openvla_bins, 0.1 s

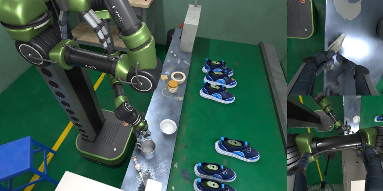R -182 -176 517, 1 64 77, 96 21 -19, 126, tips 0 -75 146, 12 74 147, -12 74 147. L -4 238 992, 13 67 73, 95 13 -28, 3, tips 0 11 145, 12 -9 146, -12 -9 146. Camera 1680, -1 -64 -77

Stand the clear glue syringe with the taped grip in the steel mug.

128 128 128 128 128 128 255 128 128 128 128 128 128 128 128 128 128 128 128 128 128 128 9 128 128 128 128 128 128 128 128 128
